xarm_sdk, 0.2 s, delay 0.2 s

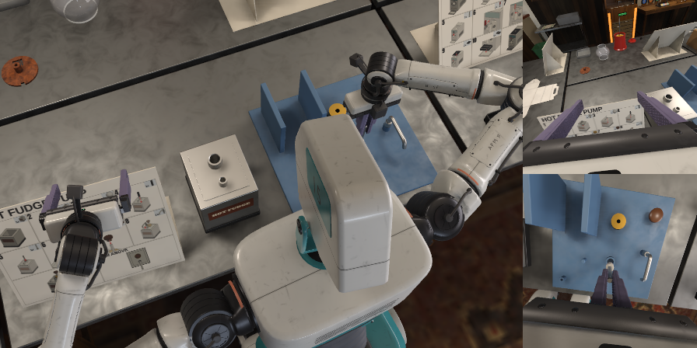R 382 -309 157, 0 0 -100, -7 -100 0, 11. L 404 352 387, 78 -16 -61, -20 -98 0, 128. Base. Camera -189 240 1460, 39 -18 -90, -42 -91 -1
right.set_servo_cartesian([381.7, -309.0, 156.7, -179.9, -0.1, -4.2])
right.set_gripper_position(73)
left.set_servo_cartesian([404.3, 352.1, 386.6, 179.9, -52.4, -11.4])
left.set_gripper_position(850)
base.move(0.0, 0.0, 0.0)

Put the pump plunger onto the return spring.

right.set_servo_cartesian([384.2, -277.6, 223.5, -180.1, 0.0, -4.2])
right.set_gripper_position(0)
left.set_servo_cartesian([404.1, 352.3, 386.7, 179.9, -52.4, -11.3])
base.move(0.1, 0.0, 0.0)
